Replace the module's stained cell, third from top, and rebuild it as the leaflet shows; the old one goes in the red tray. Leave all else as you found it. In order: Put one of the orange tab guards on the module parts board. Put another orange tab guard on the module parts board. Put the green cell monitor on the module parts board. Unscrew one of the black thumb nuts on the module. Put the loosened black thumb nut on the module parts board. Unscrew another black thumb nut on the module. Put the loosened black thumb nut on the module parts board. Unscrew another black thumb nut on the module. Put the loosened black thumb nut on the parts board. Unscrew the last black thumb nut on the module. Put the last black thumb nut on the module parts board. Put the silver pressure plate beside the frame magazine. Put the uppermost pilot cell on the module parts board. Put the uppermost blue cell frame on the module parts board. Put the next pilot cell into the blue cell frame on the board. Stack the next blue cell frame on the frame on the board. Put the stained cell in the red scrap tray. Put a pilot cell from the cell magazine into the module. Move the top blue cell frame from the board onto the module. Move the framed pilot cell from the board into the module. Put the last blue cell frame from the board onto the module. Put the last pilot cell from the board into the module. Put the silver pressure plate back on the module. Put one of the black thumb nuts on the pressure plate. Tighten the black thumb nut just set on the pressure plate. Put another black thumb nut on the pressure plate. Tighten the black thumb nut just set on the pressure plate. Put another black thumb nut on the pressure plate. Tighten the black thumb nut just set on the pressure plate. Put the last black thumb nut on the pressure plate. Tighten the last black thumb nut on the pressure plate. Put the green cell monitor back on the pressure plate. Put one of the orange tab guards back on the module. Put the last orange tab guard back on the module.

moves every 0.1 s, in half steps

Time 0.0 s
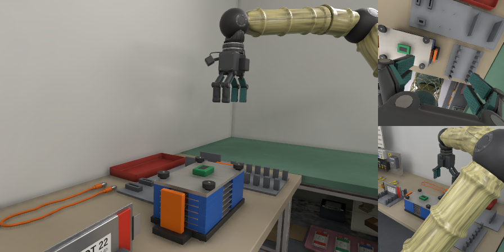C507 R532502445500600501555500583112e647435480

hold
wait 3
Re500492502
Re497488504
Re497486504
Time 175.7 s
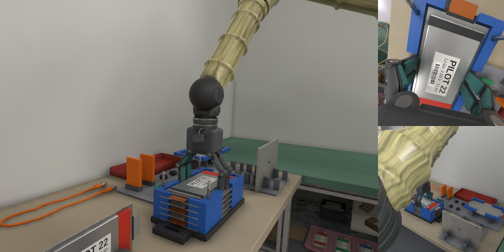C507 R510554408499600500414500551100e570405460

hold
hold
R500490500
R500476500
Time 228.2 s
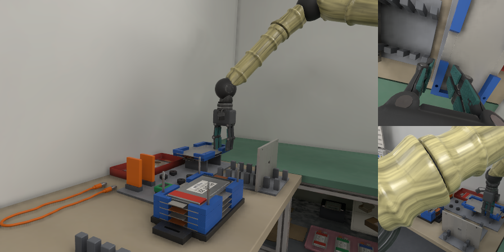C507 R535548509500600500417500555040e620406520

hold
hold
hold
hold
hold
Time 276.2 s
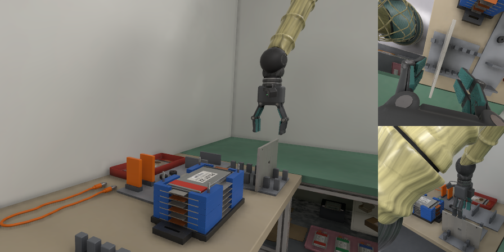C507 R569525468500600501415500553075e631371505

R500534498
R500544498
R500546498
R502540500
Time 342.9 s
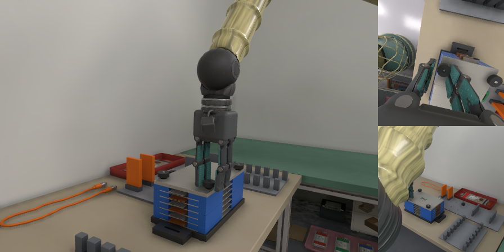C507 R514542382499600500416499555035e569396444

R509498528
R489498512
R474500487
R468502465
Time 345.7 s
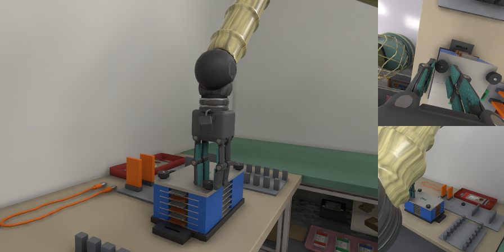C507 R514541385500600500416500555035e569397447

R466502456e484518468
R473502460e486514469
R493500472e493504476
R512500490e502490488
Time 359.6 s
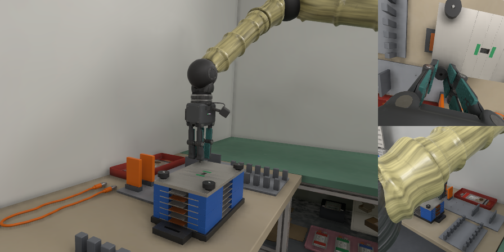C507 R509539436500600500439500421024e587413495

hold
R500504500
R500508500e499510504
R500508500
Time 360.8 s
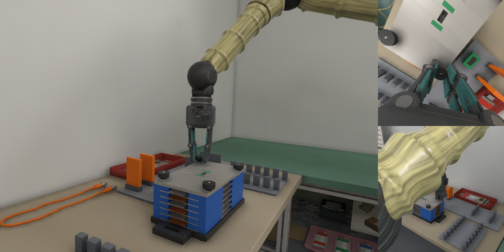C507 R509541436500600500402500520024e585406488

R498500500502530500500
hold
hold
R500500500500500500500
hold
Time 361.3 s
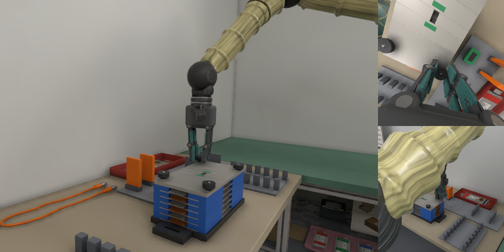C507 R509541436500600500406500533024e584405486

hold
hold
R500500500500500500510
hold
hold
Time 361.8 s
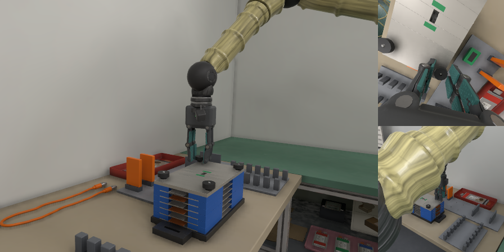C507 R509541436500600500406500533035e584405486

hold
R502500502
R513498517
R522498531
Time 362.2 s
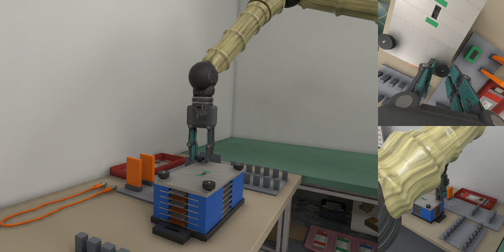C507 R510541437500600500406500533034e585404487

R509498528
R487500512
R479500483
R480500459e479508475
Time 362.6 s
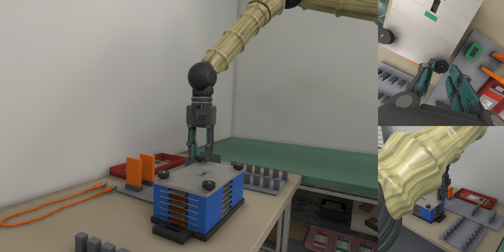C507 R509541439501600500406501533034e585404488

R477498450e475508470
R481500451
R497498467
R511498484
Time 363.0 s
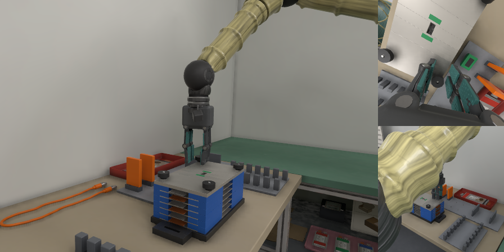C507 R507541430501600501406500533034e581405482

R522500513
R521498537
R523498550e527496536
R519498547e525502536
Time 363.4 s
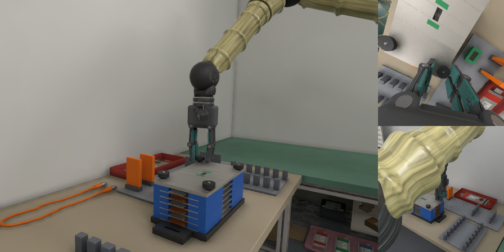C507 R511541438500600500406500533035e585403487

R503500533
R489498514
R481500484
R480502459
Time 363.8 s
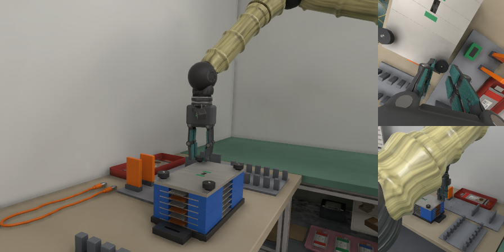C507 R509541440501600500406500533035e586405488

R477500450
R481500453
R499500467e489498483
R511500484e502492498
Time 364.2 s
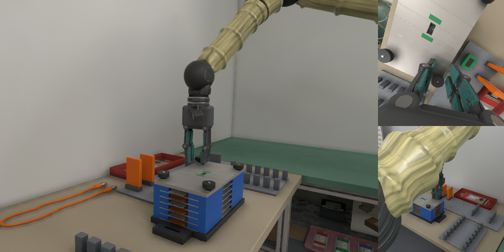C507 R507541430501600500406501533034e581405482

R520500514e513492515
R521498537e523496529
R523498548e526496534
R521498547e524498531
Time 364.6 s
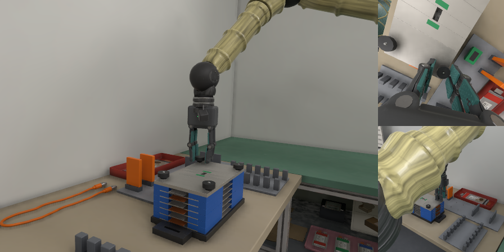C507 R510542436500600500405500533035e585404487

R503498533
R489498514
R480500486
R479502461
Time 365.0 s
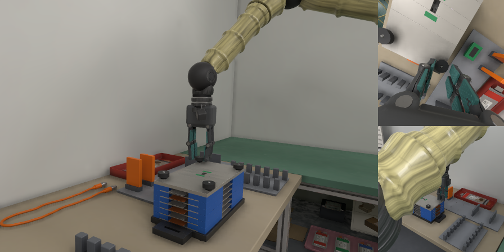C507 R509541439501600500406501533035e585405488

R477502450
R481500451e478502469
R497500467e489498483
R511500484e501492496
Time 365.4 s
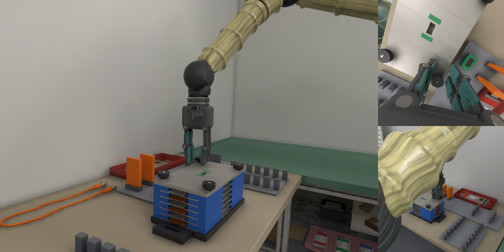C507 R507542430501600500406501533034e581405482

R522500513e513492515
R521498537e523494529
R523498550500500500500e526494534
R521498547e524496531
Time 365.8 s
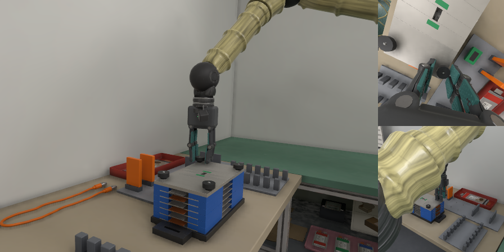C507 R510542436500600500405500532035e585404487

R505498534e514502519
R489498514e501508504
R478498485e486508487
R479500461e477504473
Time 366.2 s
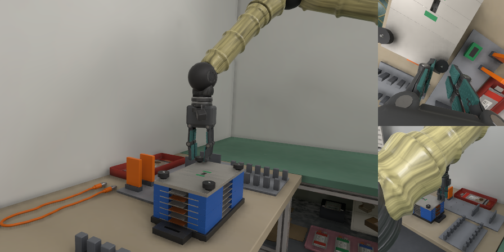C507 R509541439501600500405500533035e586405488

R477500450e473502464
R481500451e476502467
R497500467
R511500486
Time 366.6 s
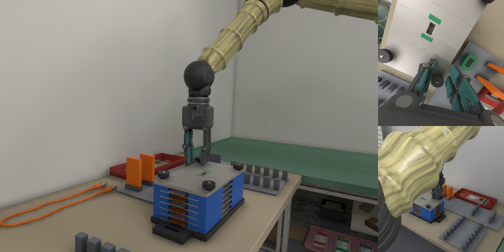C507 R507542430501600501406500533034e581405482

R522500515
R521498537
R523498548
R521498547e526500534
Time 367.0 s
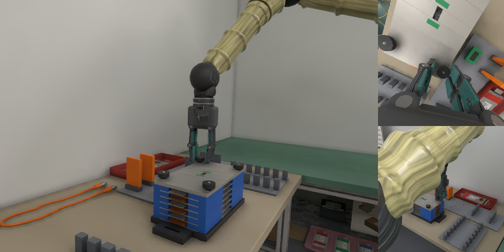C507 R510542436500600500405500532035e585403486

R503498533
R489498512
R479498483
R479502461
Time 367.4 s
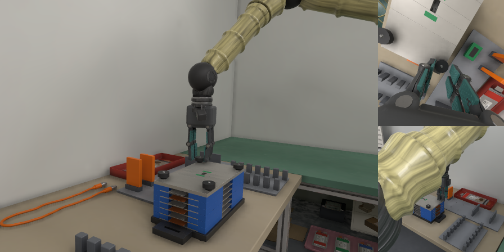C507 R509542440500600500406500533035e585405488

R477500450
R481500451e477504471
R497500467
R513500486
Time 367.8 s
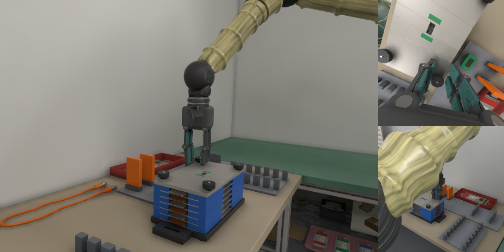C507 R507542430500600501406500533034e581405482

R522500515
R519498537
R523498548
R521498547
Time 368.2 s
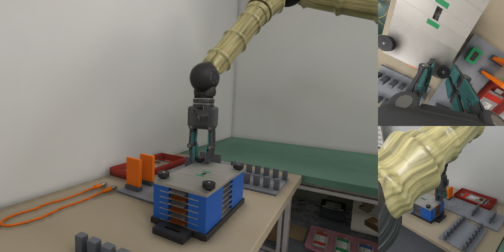C507 R511542438499600500405499533035e585403486

R503498533e514506523
R489498514e500512508
R480498486e486510487
R483500464e480506476
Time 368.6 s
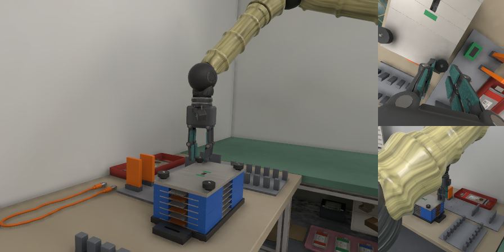C507 R509542439501600500405500533035e585405488

R490500467
R502500482
hold
hold
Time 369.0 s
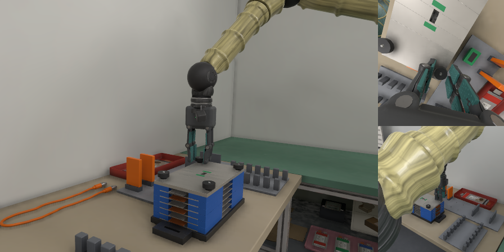C507 R509542436500600500406500533034e584405485

hold
R500500498500500500487
hold
hold
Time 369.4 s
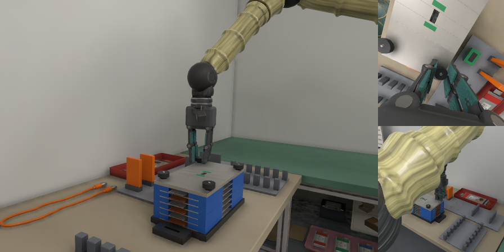C507 R509542435500600500405500533026e584405486

hold
hold
R500498500500500500494
hold
hold
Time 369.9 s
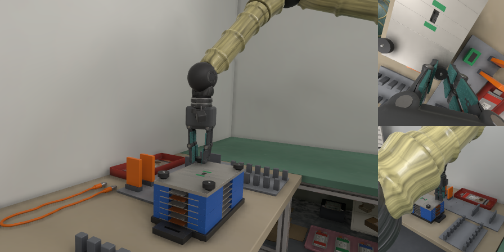C507 R509542435500600500405500533025e584405486

R500498500500542500500
R500498500500584500500e490472467
R500498500502600500500
R500498500502596500500e488468457
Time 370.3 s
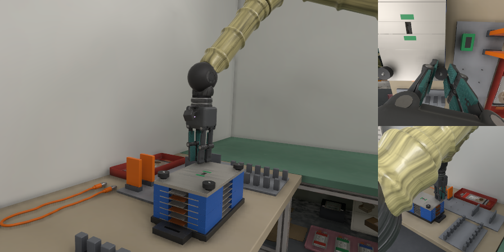C507 R509542435500600500439500579025e582400480

R500498500502574500500
R500500500500484500500
R500500500500458500500
hold
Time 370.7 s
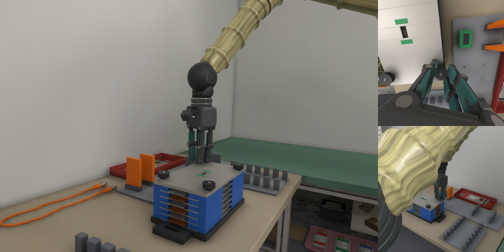C507 R509542435500600500441500581025e582399479

hold
hold
R500500500500500500516
hold
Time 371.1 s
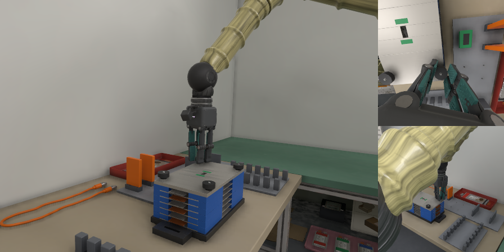C507 R509542436500600500440500580027e582399479

hold
hold
R500498498
R500490498
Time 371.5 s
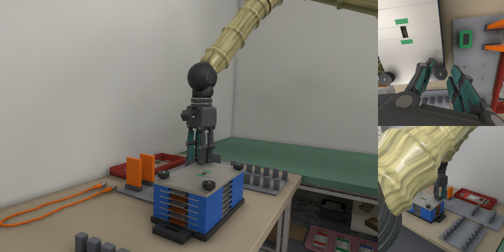C507 R509542436500600500440500580040e582399479

R498478500
R492468498500496500500
R482462496500492500500
R460462494500484500500
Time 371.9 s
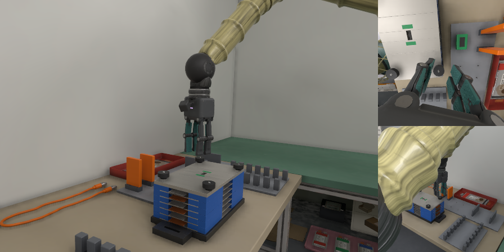C507 R506535435500600500437500578040e583396479

R440466494500476500512
R430476492500472500500e482530496
R433484490500472500500e479536494
R444502493500476500500e476538489
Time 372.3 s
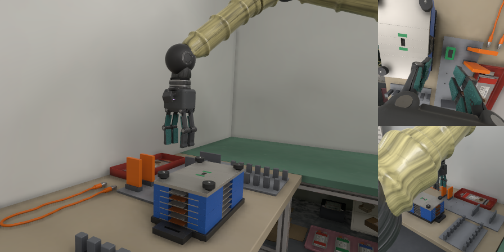C507 R491530433500600499422501563052e580402478

R456520495500482502500e476538487
R468544496502488502500e476544489
R478562496502492502500
R484574497500494502500
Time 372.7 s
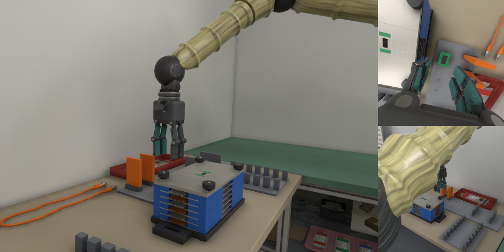C507 R486538433500600500417500556052e574412475

R488574500500494502500
R492564498
R494550499500498500500
R494532499500498500500
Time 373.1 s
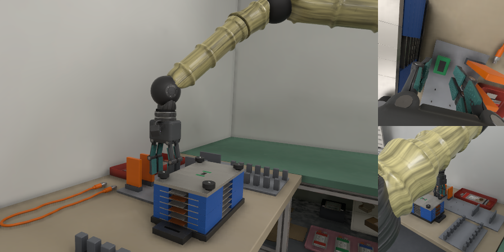C507 R483553432501600500416501554052e570422473

R498520500
hold
hold
hold
hold
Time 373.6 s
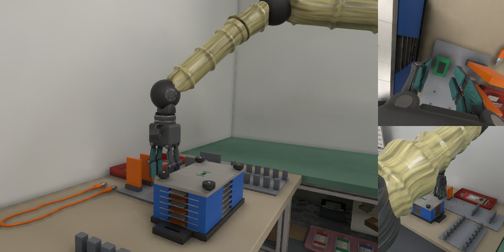C507 R483555432500600500415500553052e569424472

hold
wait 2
R498510498502498500500e498510500
R498520498
R500532498
